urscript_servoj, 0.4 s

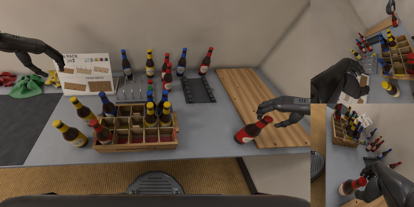R joints 75 105 -81 110 121 -58 -55, 310 -447 1008, 0 0 -100, 65 76 0, 44, tips 15 18 124, 21 76 125, 4 76 125, -13 77 122, -28 79 109. L joints 92 77 -72 91 118 -77 -39, 441 379 1145, 5 -7 -100, -57 82 -9, 40, tips 15 -19 125, 21 -74 125, 4 -74 126, -13 -75 122, -28 -76 110. Torso joints 340. Base. Head 0 52. Camera 71 0 1425, 61 0 -79, 0 -100 0
servoj([1.3089, 1.8273, -1.4159, 1.9215, 2.1135, -1.0081, -0.9537]) # right
rq_move(139) # right
set_thumb([0.015, 0.018, 0.124]) # right
set_index([0.021, 0.076, 0.125]) # right
set_middle([0.004, 0.076, 0.125]) # right
set_ring([-0.013, 0.077, 0.122]) # right
set_little([-0.028, 0.079, 0.109]) # right
servoj([1.6047, 1.3482, -1.2500, 1.5935, 2.0536, -1.3431, -0.6883]) # left
rq_move(149) # left
set_thumb([0.015, -0.019, 0.125]) # left
set_index([0.021, -0.074, 0.125]) # left
set_middle([0.004, -0.074, 0.126]) # left
set_ring([-0.013, -0.075, 0.122]) # left
set_little([-0.028, -0.076, 0.110]) # left
set_torso([0.340])
set_base([0.000, 0.000, 0.0000])
set_head([0.0005, 0.8996])

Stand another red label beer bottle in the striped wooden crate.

servoj([1.3074, 1.8253, -1.4181, 1.9217, 2.1119, -1.0034, -0.9539]) # right
rq_move(164) # right
set_thumb([0.016, 0.027, 0.123]) # right
set_index([0.021, 0.072, 0.125]) # right
set_middle([0.004, 0.073, 0.125]) # right
set_ring([-0.013, 0.073, 0.122]) # right
set_little([-0.028, 0.075, 0.109]) # right
rq_move(148) # left
set_thumb([0.015, -0.020, 0.125]) # left
set_base([0.000, 0.000, -0.0002])
set_head([-0.0015, 0.9002])
